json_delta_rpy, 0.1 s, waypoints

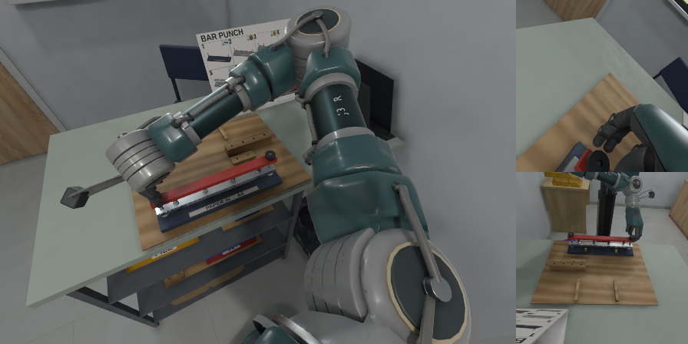R 489 -124 910, -1 0 -100, 98 -18 -1, 39, tips 14 20 124, 24 73 126, 6 75 125, -10 41 59, -22 40 54. Base. Camera 105 -62 1348, 43 -48 -76, -75 -67 0

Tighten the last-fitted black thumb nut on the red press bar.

{"arm": {"position": {"x": 0.8, "y": -0.1, "z": 0.5}, "rotation": {"roll": 0.2, "pitch": -0.2, "yaw": 34.2}, "grip": 0.42, "thumb": {"thumb_x": 0.2, "thumb_y": -0.9, "thumb_z": 0.0}, "index": {"index_x": 0.0, "index_y": 0.5, "index_z": 0.0}, "middle": {"middle_x": 0.0, "middle_y": -0.4, "middle_z": -0.1}, "ring": {"ring_x": -0.1, "ring_y": -0.4, "ring_z": 4.7}, "little": {"little_x": 1.1, "little_y": -0.6, "little_z": 3.2}}, "base": {"forward": -0.3, "left": -0.4, "turn_left": 0.0}}
